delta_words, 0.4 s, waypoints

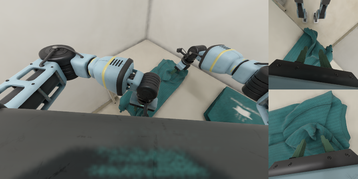R 313 513 496, -18 95 24, 72 -4 69, 52. L 31 455 158, -9 99 -6, -96 -7 27, 39. Base. Camera 1372, 0 85 53, 100 0 0

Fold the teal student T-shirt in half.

R left 4 down 24 away 4 tipaway 0 open 1 L right 0 B500500500
